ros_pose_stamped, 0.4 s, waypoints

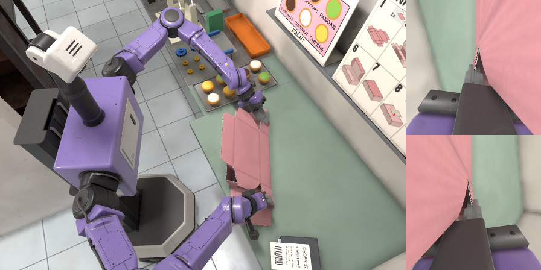R 575 -183 34, 60 36 -71, 73 10 67, 2. L 606 145 34, 53 -46 -71, -70 23 -67, 2. Base. Camera 424 -507 1018, -6 52 -85, 100 -2 -8
right_pose: {position: {x: 0.5754, y: -0.1832, z: 0.0345}, orientation: {x: 0.570, y: 0.730, z: 0.352, w: 0.138}}
right_gripper: {position: 0.0018}
left_pose: {position: {x: 0.6065, y: 0.1453, z: 0.0342}, orientation: {x: -0.501, y: 0.778, z: -0.365, w: 0.104}}
left_gripper: {position: 0.0021}
base: {forward: 0.0000, left: 0.0000, turn_left: 0.000}

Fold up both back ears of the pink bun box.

right_pose: {position: {x: 0.5644, y: -0.1841, z: 0.0268}, orientation: {x: 0.791, y: 0.545, z: 0.273, w: -0.055}}
right_gripper: {position: 0.0000}
left_pose: {position: {x: 0.5951, y: 0.1483, z: 0.0269}, orientation: {x: -0.739, y: 0.612, z: -0.269, w: -0.081}}
left_gripper: {position: 0.0000}
